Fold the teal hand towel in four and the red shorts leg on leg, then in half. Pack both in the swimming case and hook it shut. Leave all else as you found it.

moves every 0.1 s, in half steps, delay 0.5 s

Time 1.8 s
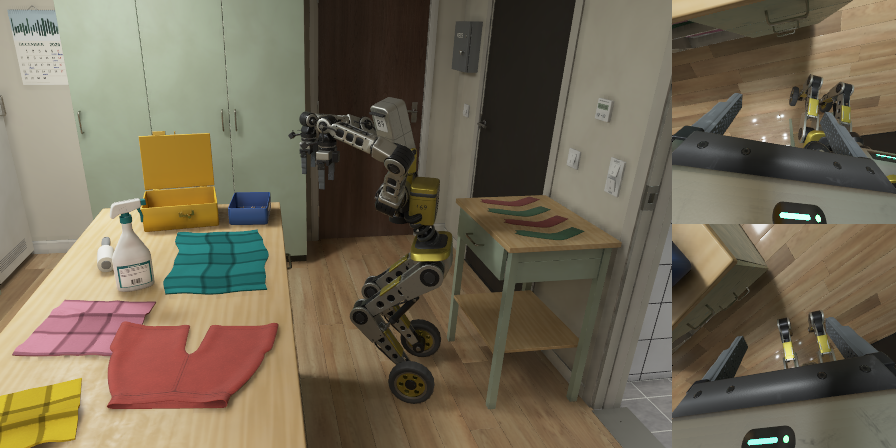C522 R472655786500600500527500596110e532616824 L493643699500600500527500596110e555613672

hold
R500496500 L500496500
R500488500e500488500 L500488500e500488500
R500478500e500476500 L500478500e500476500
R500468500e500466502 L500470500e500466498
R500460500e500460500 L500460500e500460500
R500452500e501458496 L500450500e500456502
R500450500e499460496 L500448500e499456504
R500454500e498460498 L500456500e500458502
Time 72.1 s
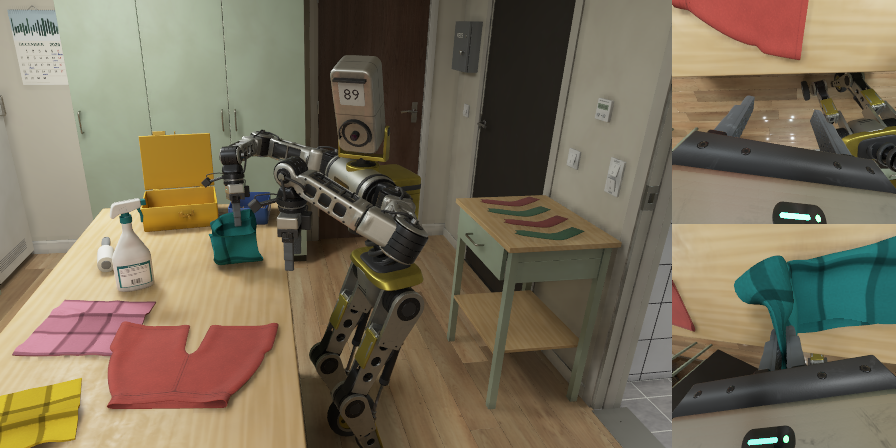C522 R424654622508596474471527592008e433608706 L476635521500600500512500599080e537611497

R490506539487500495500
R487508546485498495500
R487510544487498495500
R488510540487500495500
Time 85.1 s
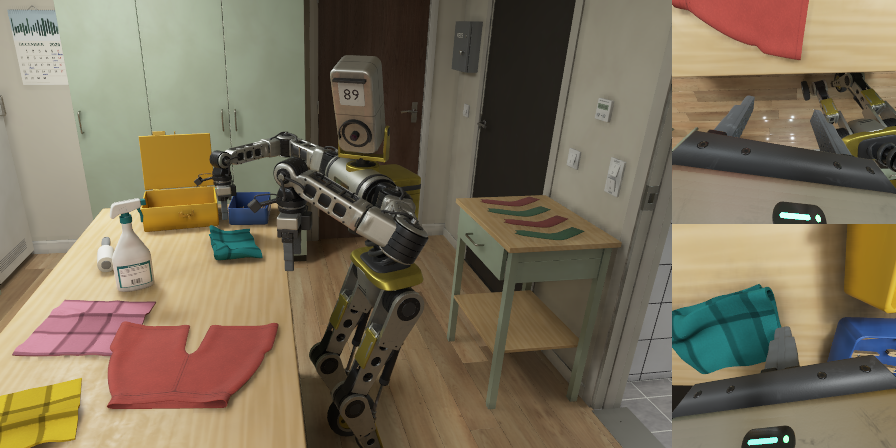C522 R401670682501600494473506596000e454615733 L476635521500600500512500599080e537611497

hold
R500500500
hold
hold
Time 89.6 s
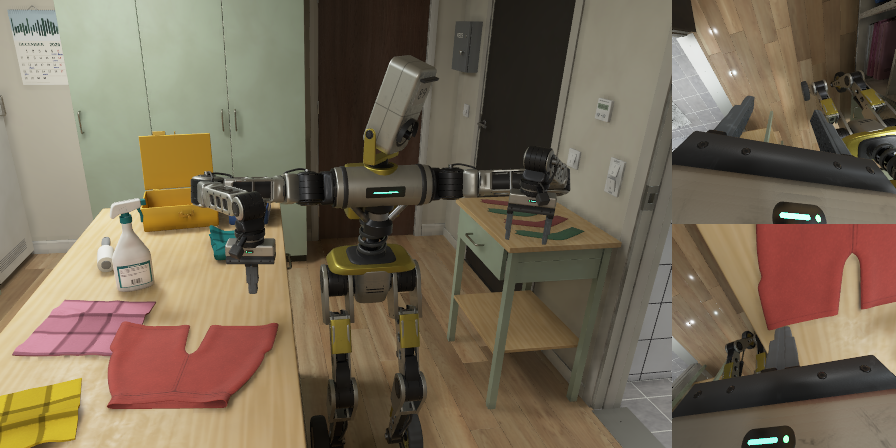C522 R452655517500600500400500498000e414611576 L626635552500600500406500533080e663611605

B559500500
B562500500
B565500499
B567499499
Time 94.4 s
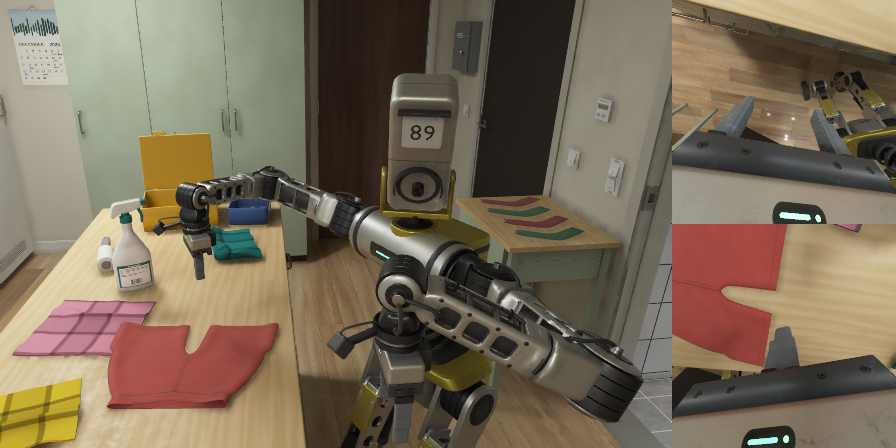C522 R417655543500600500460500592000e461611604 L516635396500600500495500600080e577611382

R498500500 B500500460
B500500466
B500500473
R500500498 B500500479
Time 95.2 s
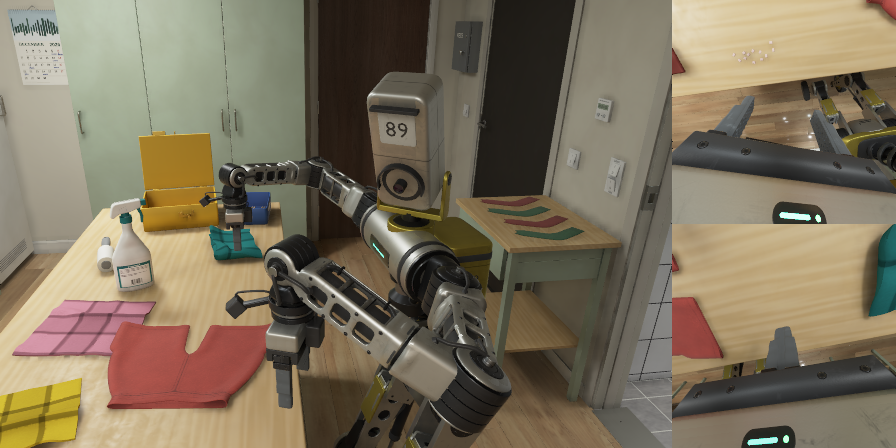C522 R433655582500600500490500599000e491611626 L483635412500600500525500597080e539611380

hold
hold
R508500479500512500510 L488508518500512500500
R514500460500524500500 L477516536500524500496
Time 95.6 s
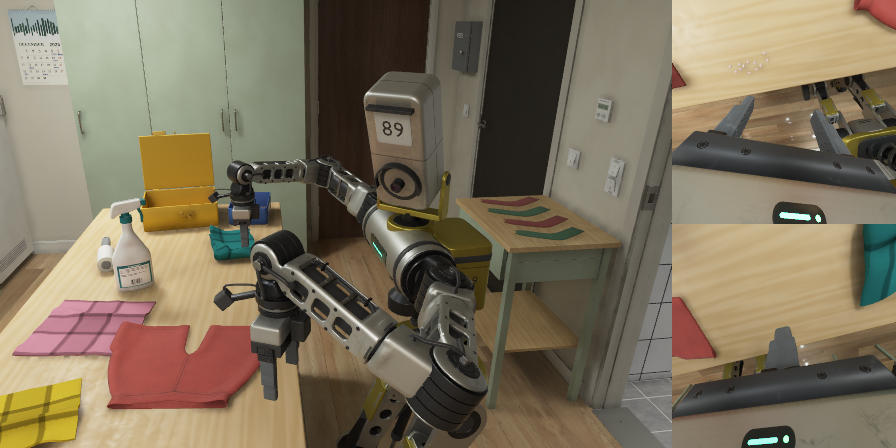C522 R436656586500600500493500600000e494611627 L480635414500600500528500596080e536611380

R515502454500528500500 L474520542500528500500
R517504454500528500503 L476520542500528500494
R517504454500528500500 L476520540500526500500
R515504454498528500505 L474520540500526500500
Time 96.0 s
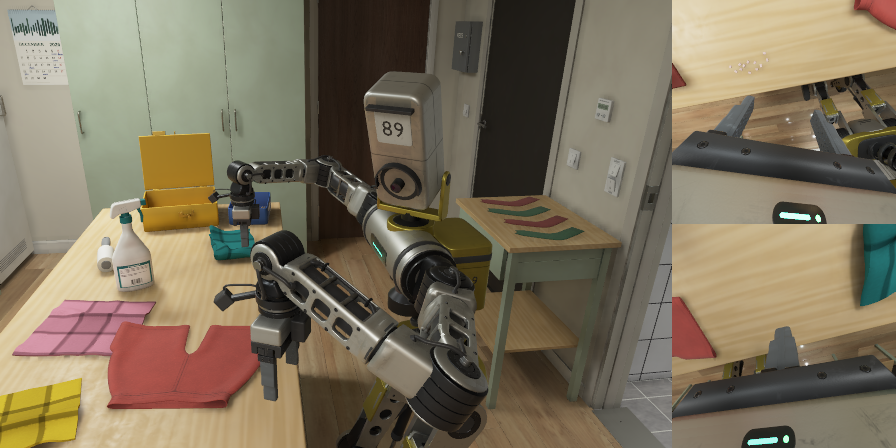C522 R437655584500600500497500600004e494611627 L479636415500600500532500595080e535611381

R515504456498528500500 L474520540500526500500
R516504458500528500504 L476520538500526500496
R514504458500528500500 L479520537500526500500
R514504458500528500505 L479520537500526502500
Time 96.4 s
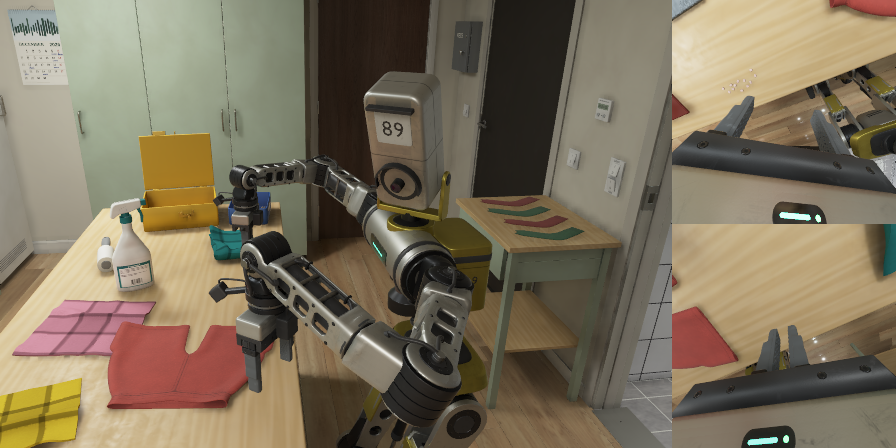C522 R440656574500600501518500598013e490610625 L473641425500600500551500586080e526611383

R514506460498526500500e483486484 L479520537500524502500
R514506462498526500504 L479520537502524500496
R514506462500526500500 L479520535502524500500
R514508462500526500505 L479520533500524500500e472498519
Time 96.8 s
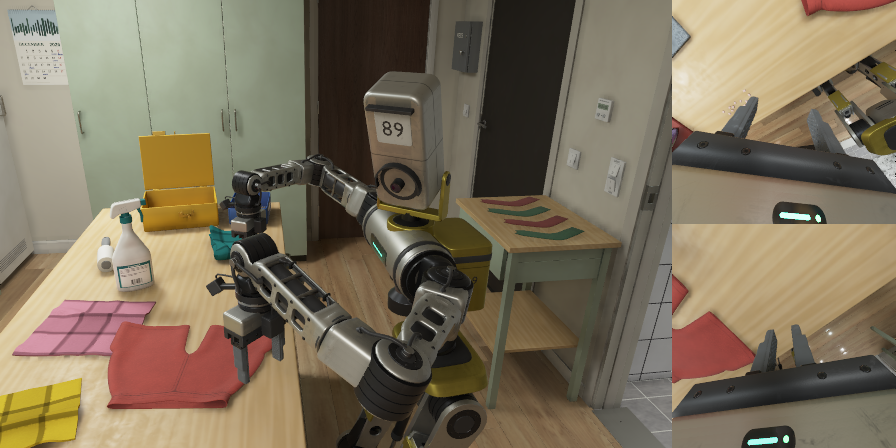C522 R444657565500600500539500592022e486608622 L468645433501600500567500574070e518612386

R513506464500526500500 L479520533500524500500e474498517
R513506466498526500504 L481518533500524500496e474506517
R511508465498524500500 L483520533500522500500
R510508467500524500500 L482520531500522502500
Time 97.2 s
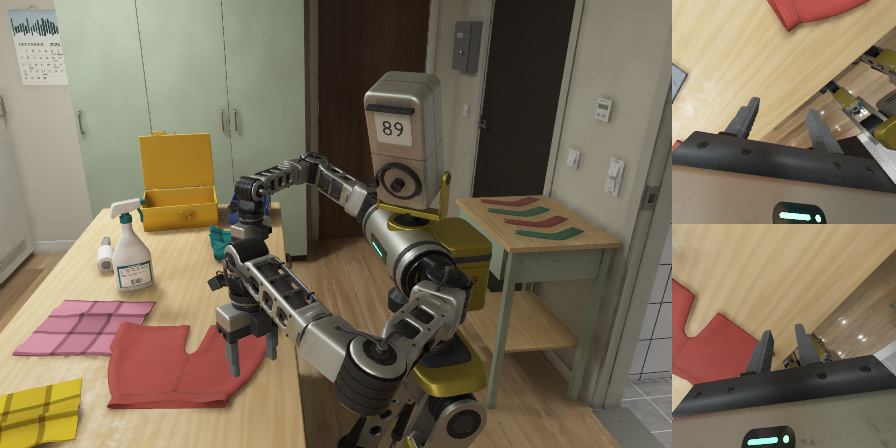C522 R447658556500600500557500582031e482606619 L463650441500600500580500560066e511614390

R510508467500524500500 L482520529500522502500
R510508467500524500504 L484520529500522500500
R510510469500524500500 L484520529500522500500
R510510471498524502500 L484522529500520502497
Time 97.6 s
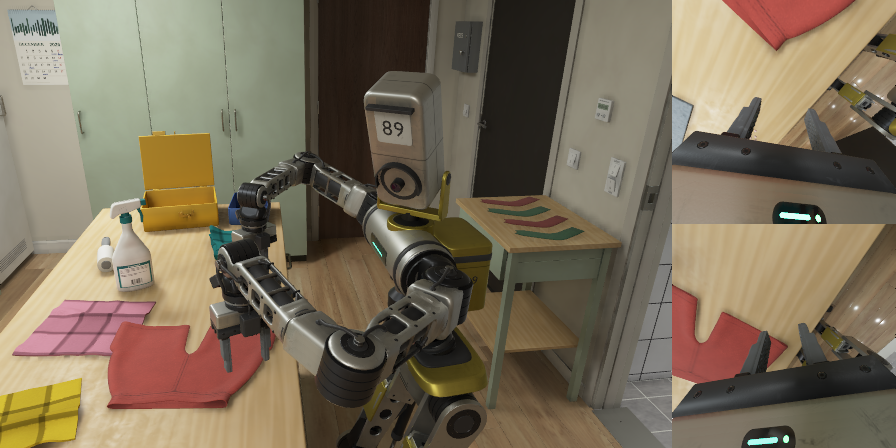C522 R449660548500600500572500569040e478604614 L459654449500600500590500544062e504614395

R510512471498524502500 L486522528500520502497
R510514471500524502504 L486520528500520502500
R510514471500524502500 L484520528500520502500
R510514471498524502500e486492477 L485522526500520502500
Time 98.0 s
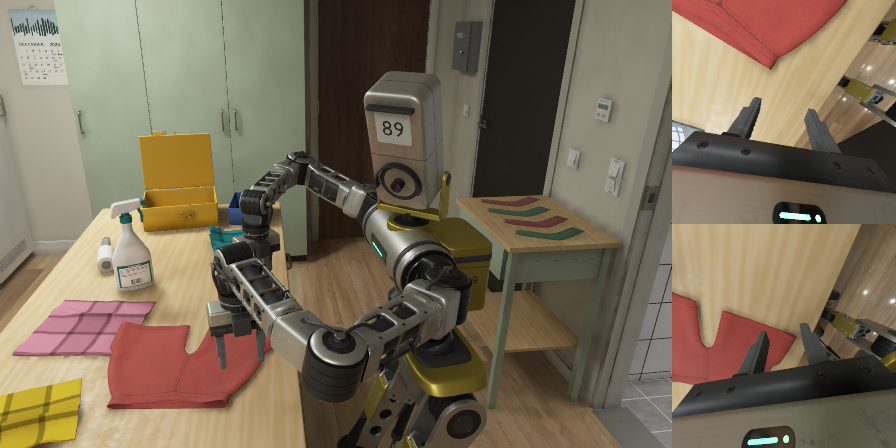C522 R452662541500600500584500554044e473603609 L455658455500600500596500528062e499616400

R509516473498522502500 L485520524500520502500
R509516475500522502504 L487520526499520504500
R509518475500522502500 L487520526499520504500
R509518475498522502500 L489522524500518502497
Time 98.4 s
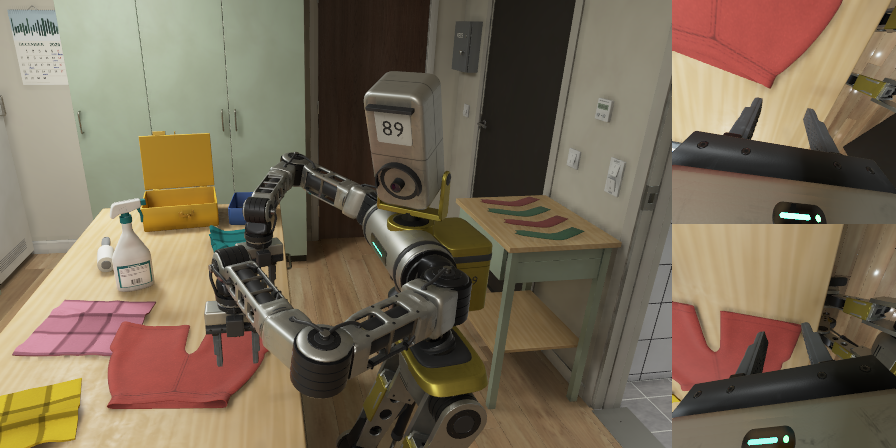C522 R454665534498600500593501538048e470603605 L452663461499600499599501513059e494618404

R507518477497522504500 L490522522500518502497
R507520477499522504504 L490520522499518504500
R507520477500522502500 L490520522499518504500
R506518479498520502500 L490520518500516502500
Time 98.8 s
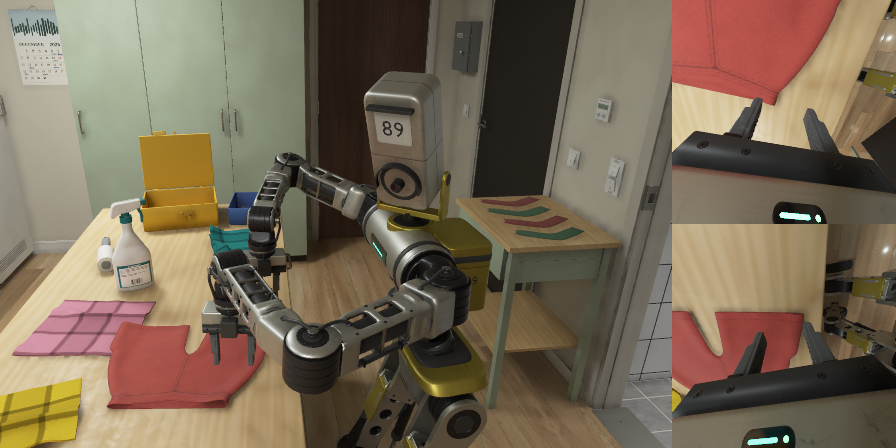C522 R456668529497600500598503521052e467602600 L449668467497600499600503498059e491620408

R504510489498512502500 L494514511500510502500
L497504504
R500500500
hold
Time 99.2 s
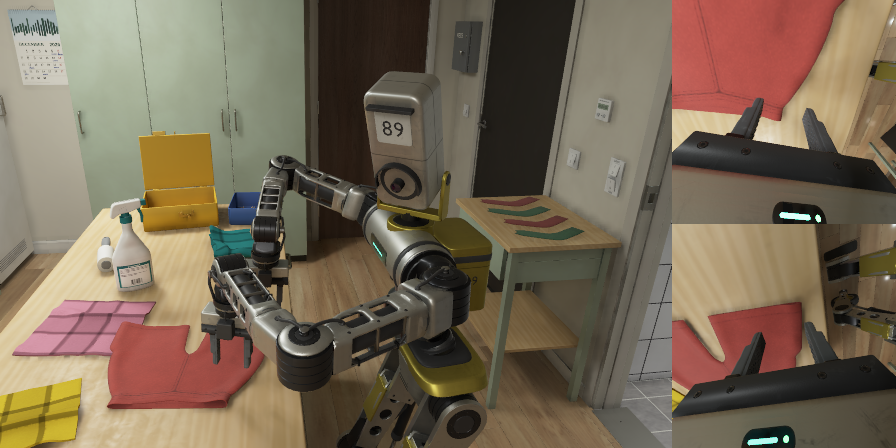C522 R458673523495600500600505504056e463603594 L446672472494600499599505484056e488623412

R500502500 L500502500
R502512500 L502510500500502498500
R502522500500500498503 L502522498500502498503
R502524500 L502526500500502498500
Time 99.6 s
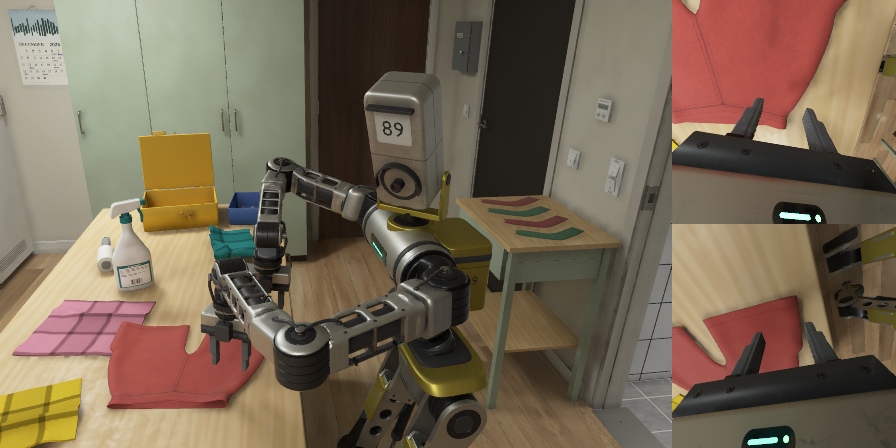C522 R458674522494600499600506498056e463604593 L445674473494600499598506479056e488623413

R502524500500500498500 L502524500500504498500e500502500
R502522500 L502522498e500502500
R502520500500500500503 L502520498500502498503
R500518500 L502520498
R500518500500500498500e497502495 L500518500
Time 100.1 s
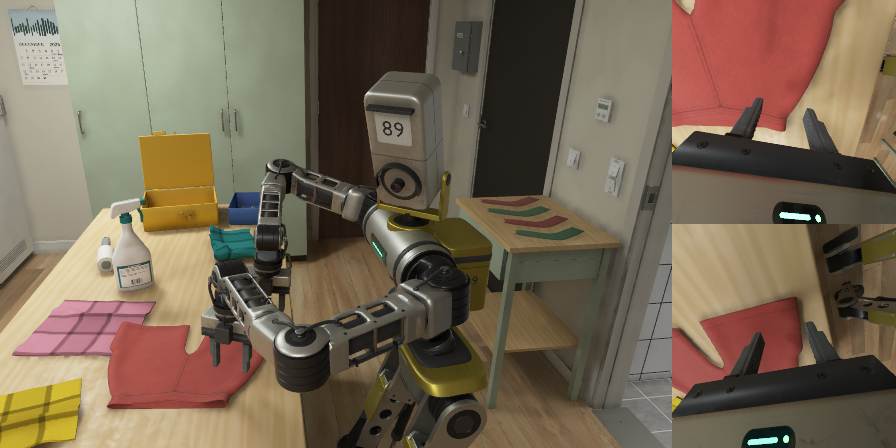C522 R458677522495600499600505498059e462606593 L446677473495600499597505478059e488625413

R500516500 L500516500
R500514500 L500514500
R500514500 L500512500
R500512500 L500512500
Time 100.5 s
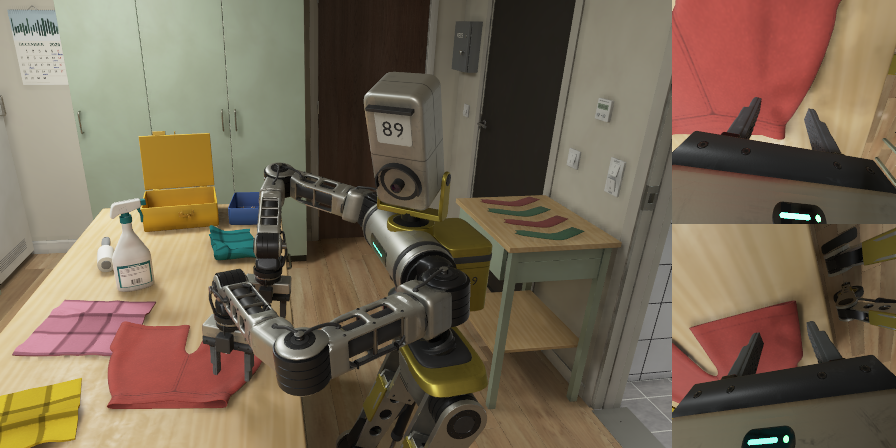C522 R459682522496600499600504498062e461608592 L446682473496600500597504476062e488627413

R500510500 L500510500
R500508500 L500508500
L500506502
R500502500
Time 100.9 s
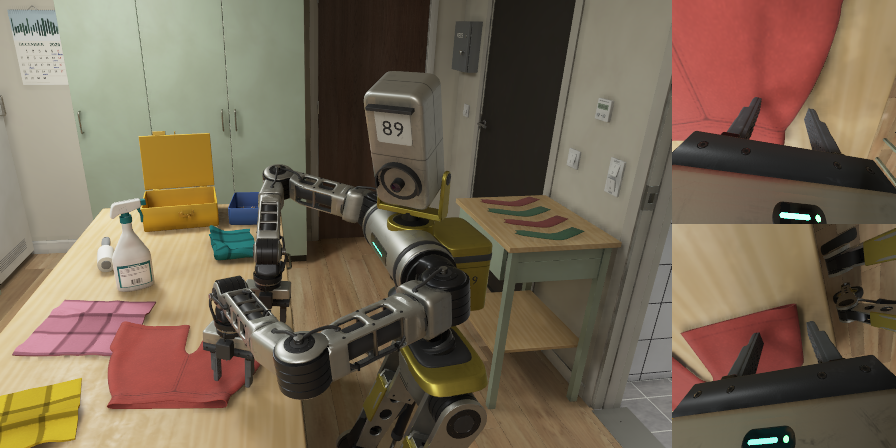C522 R459686522497600499600503498062e461609591 L446686473496600500597504476062e488628413

hold
hold
hold
R500504500500500500494 L500504500500500500494
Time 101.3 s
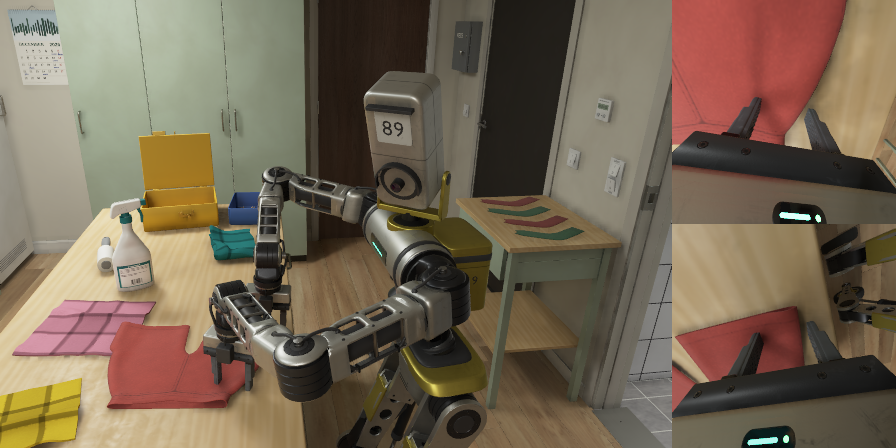C522 R459688522496600499600504498062e460610591 L446688473496600500597504476062e488629414

hold
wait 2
R500504500500500500493 L500504500500500500491
hold
R500504500500500500492 L500504500500500500495
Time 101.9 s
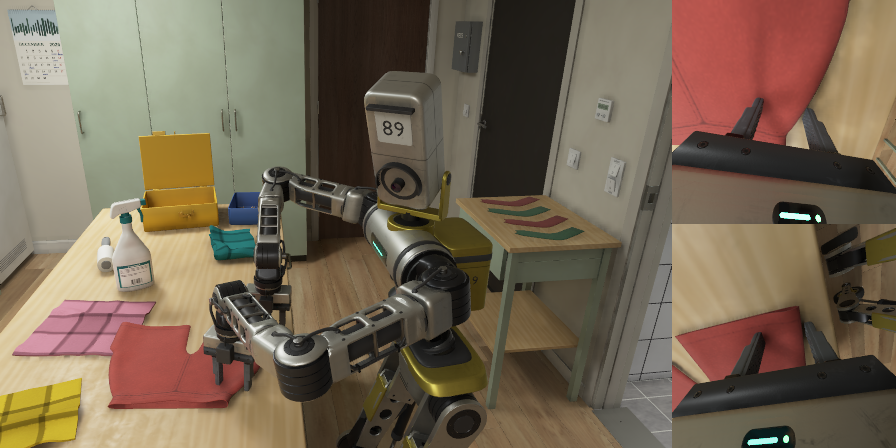C522 R459688522496600499600504498056e460610591 L446688473496600499597504476056e488629414

hold
R500504502500500500494 L500504500500500500493
hold
R502504502500500500494 L502504498498500500494
hold
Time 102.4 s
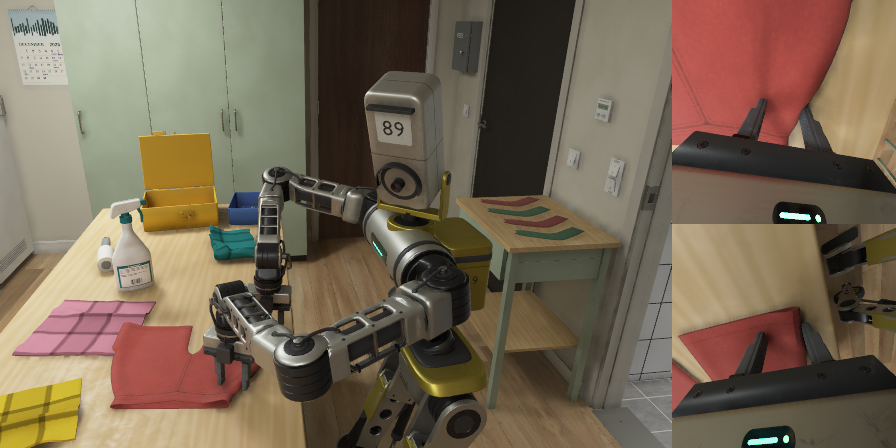C522 R459688522496600499600504498041e460610591 L446688473496600500597504476042e488629414

R502504500500500500493 L502504498500500498494
hold
R502504500500500498494 L500504498500500500493
hold
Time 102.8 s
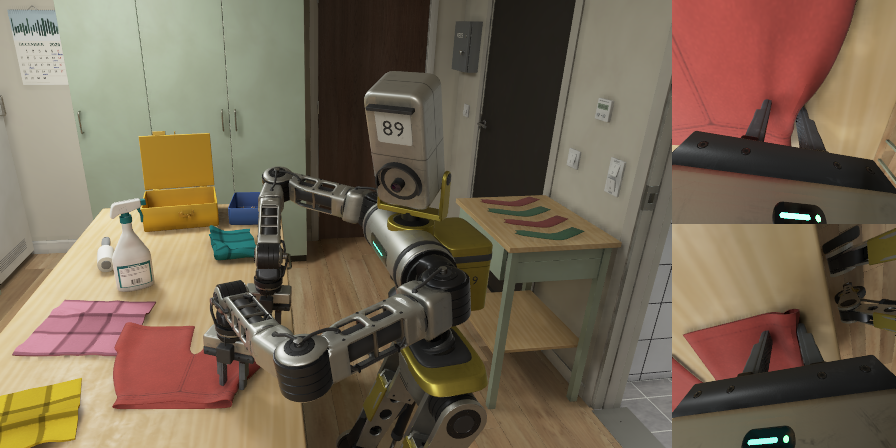C522 R459688522495600499600505499030e460610591 L446688474495600500597505476030e488629414

R502504502500500498493 L502504498498498500494
hold
R502504502500500500496 L500504498498500498496
hold
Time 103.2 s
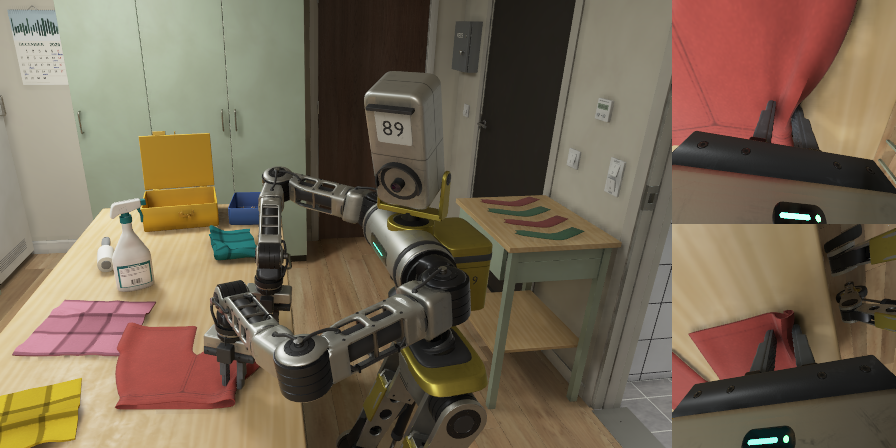C522 R459688522494600499600506499017e461610591 L446687474495600500597505476017e488629413

L500506498500500500500
hold
L502506498500500500495
hold
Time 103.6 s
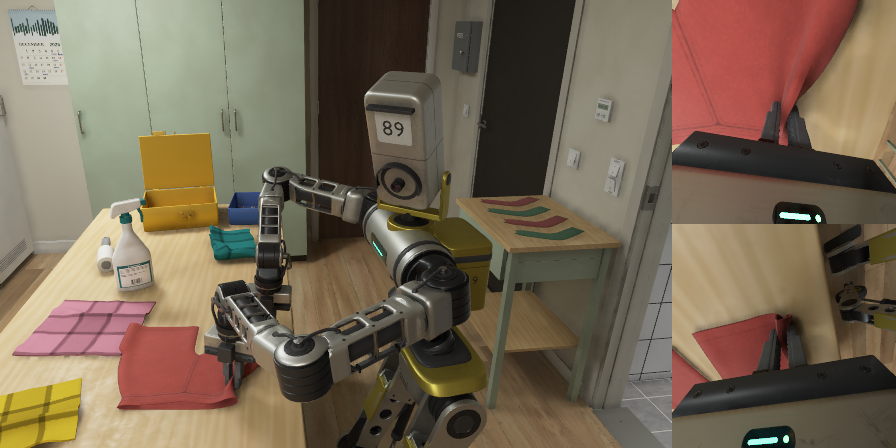C522 R459688522495600499600505499007e461610591 L446687474494600499597505476007e488629414

L500506498498500498500
hold
hold
hold
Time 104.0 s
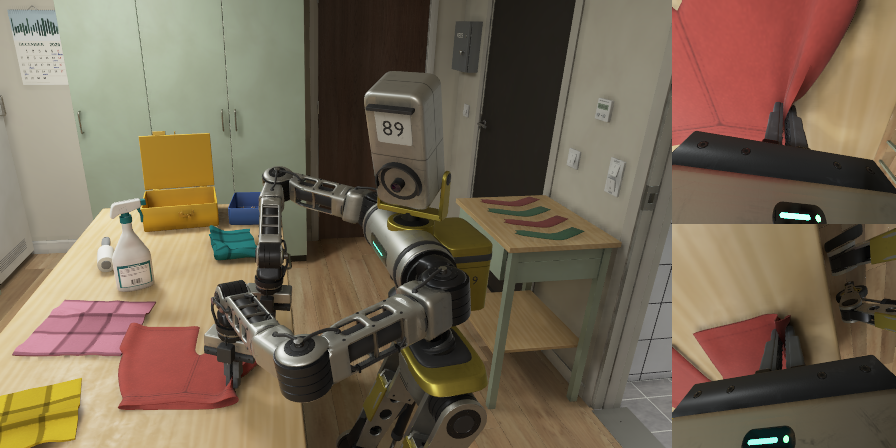C522 R459688522494600498600506499007e461610591 L446687474494600500597506476004e489629413

hold
hold
hold
hold
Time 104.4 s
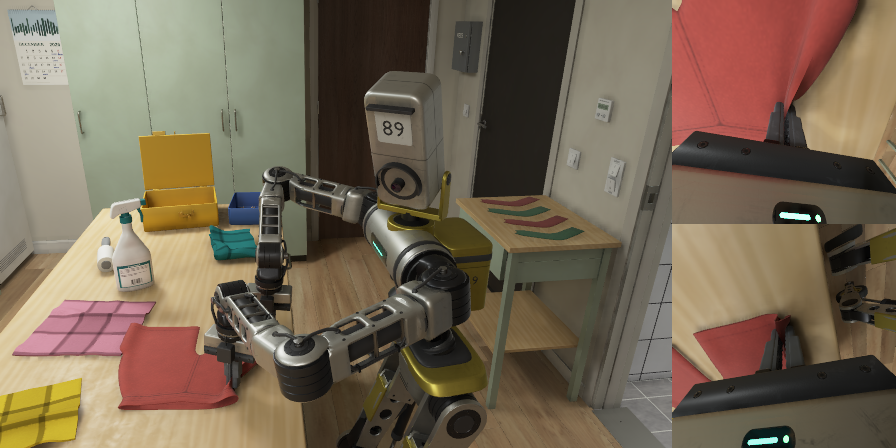C522 R459688522494600498600506499007e461610591 L446687474494600499597505476004e488629414

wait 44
R504500501503500494500 L504500499501500496500
R508494502503500493500 L508496500502500492500
R510492502502502492500 L509492498500500492500
R512492502 L511490498499500494500
R512494500501500496500 L512492500
R514494501 L514496501
R516494501 L516496499
R518494501 L516496499
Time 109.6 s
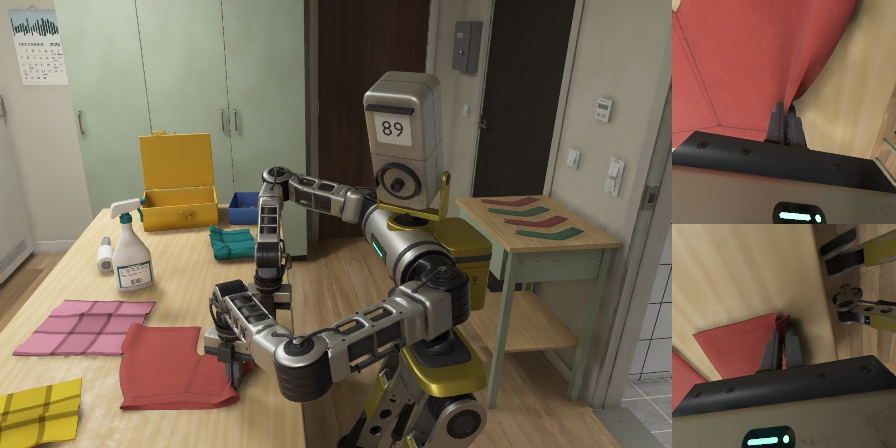C522 R460686522499600500600501499007e461610591 L447687473499600500597501476004e488629414

R520496500 L518498500
R520496500 L520498500
R522496500 L523498498
R524496501 L525498499
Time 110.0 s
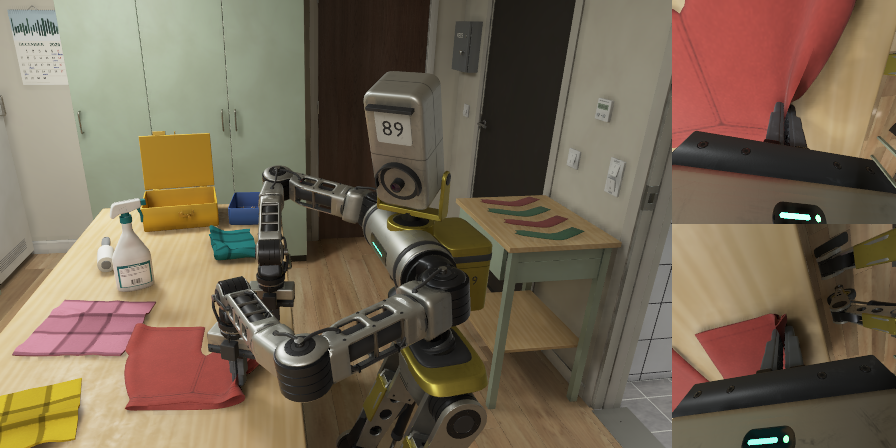C522 R463685522500600500600500499005e461609591 L450685473500600500597500476004e489628412

R526498501 L526498501
R529498499 L528500501
R531498500 L531500500
R529500499e498492491 L529500499
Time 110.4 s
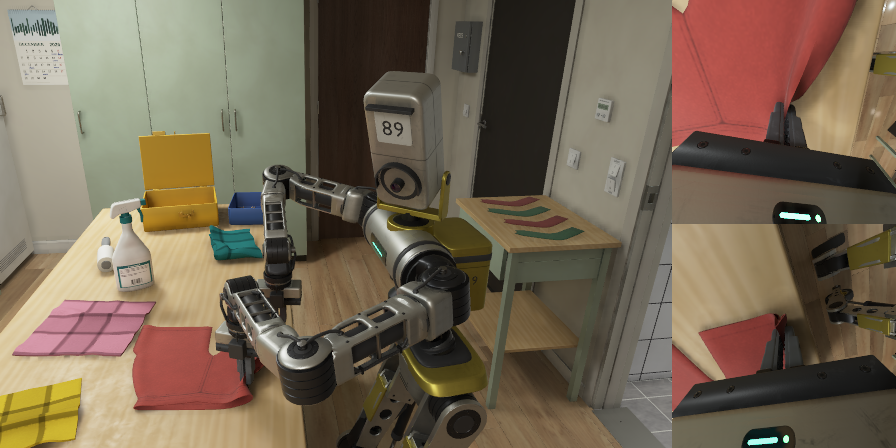C522 R468684522500600500600500499005e461608591 L455685473500600500597500476004e490628411

R518500501 L518500500
R506500501
hold
hold
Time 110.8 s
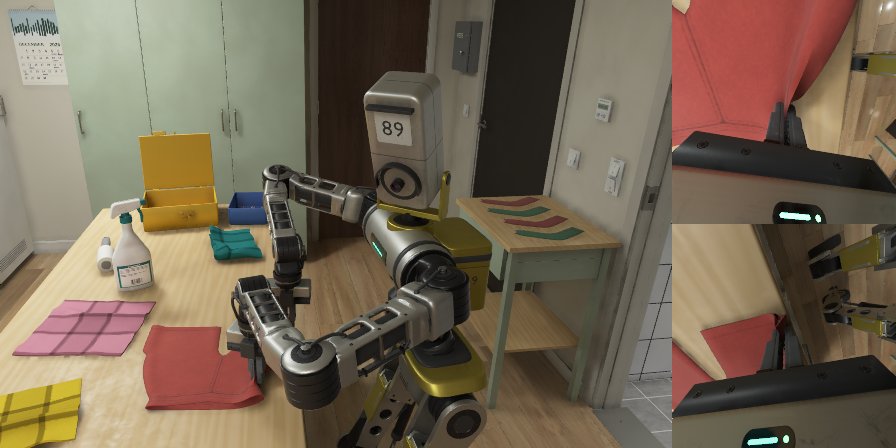C522 R474683522500600500600500499005e460608590 L461684474500600500597500476004e492629408

hold
R494480501 L496488501500498500500
R488460500 L490474500
R484454501 L486470499500496500500
R480456500500498500500 L486472499500496500500
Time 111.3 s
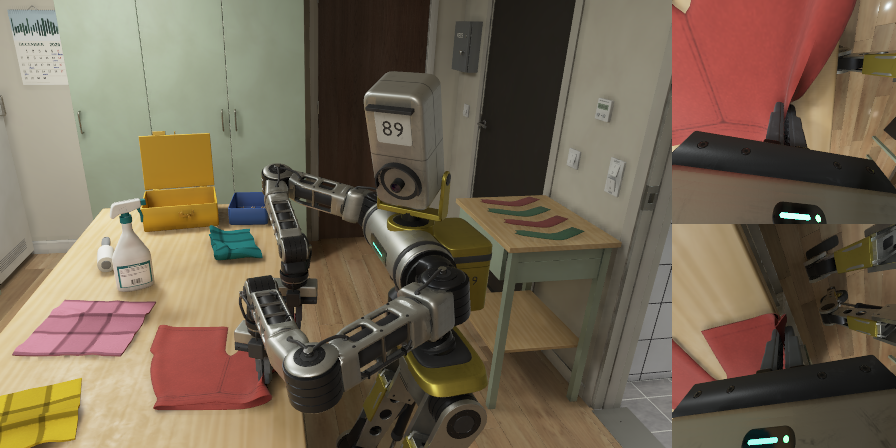C522 R476683522500600500600500499005e460607589 L463684474500600500597500476004e493629408

R478458500 L486474499500496500500
R476462499 L484474499500496500500
R474464499 L482476500500494500500
R472466499500498500500 L482478500500494500500
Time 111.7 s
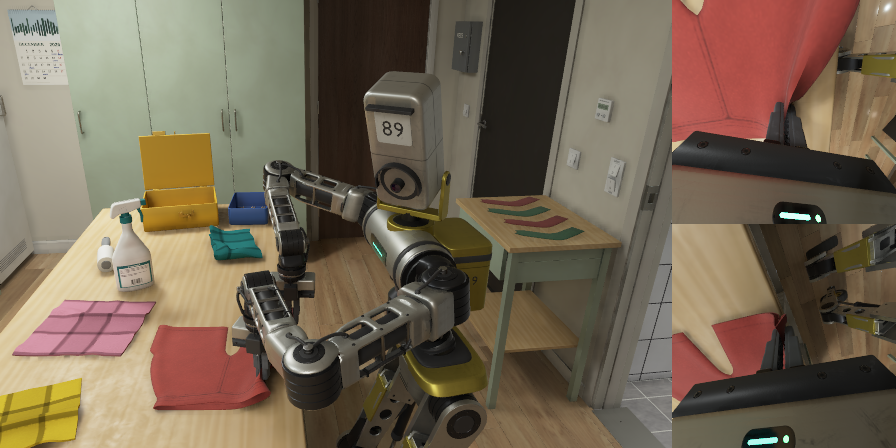C522 R474676522500600500600500499005e462604591 L462680474500600500597500478004e492627408

R471470501 L482482500500494500500
R471472501 L480484498500494500500
R467474500 L480484500500494500500e495482505
R465476499e503488496 L478486500500494500500e492484509
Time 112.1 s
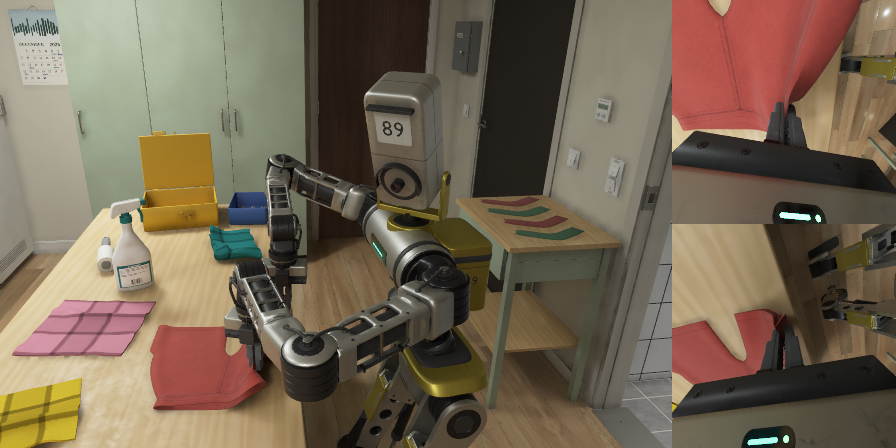C522 R469668522500600500600500499005e464601593 L458674473500600500598500481004e491624409

R464478499e502486498 L476486499498492502500
R460480498500498500500 L476488499500492502500
R455480499500498498500 L474490499500492500500
R453480499 L472490499500492500500
